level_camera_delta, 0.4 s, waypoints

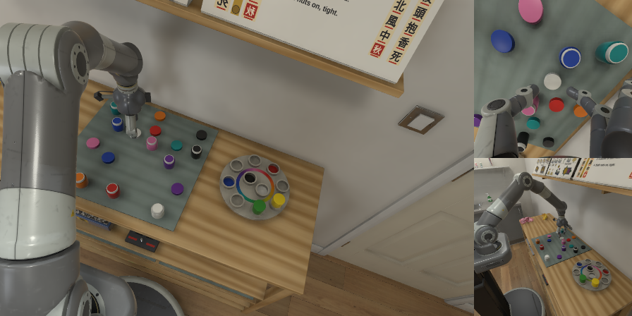R -208 858 665, 1 100 -1, -13 1 99, 52, tips 0 -39 176, 30 125 157, 0 36 178, -30 124 157. Base. Camera 926, 16 82 54, 98 -19 0

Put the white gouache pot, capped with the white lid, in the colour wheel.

R499538500501500500501t500500500i500500500m500501500r500500501 B500500500
